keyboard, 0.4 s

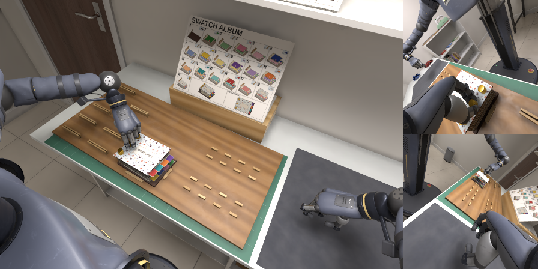R 349 633 233, 0 100 0, -88 0 48, 17, tips 17 24 107, 17 69 107, 6 43 74, -10 40 66, -22 39 60. L -247 662 524, 3 100 -5, -52 6 85, 9, tips 17 -34 124, 23 -58 125, 5 -58 125, -10 -43 56, -22 -42 51. Base. Camera 748, 3 76 65, 100 -3 0

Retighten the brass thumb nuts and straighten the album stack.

L> r2 w1 q6 z5 thumb 4 28 11 index 2 -17 5 middle 0 -13 5
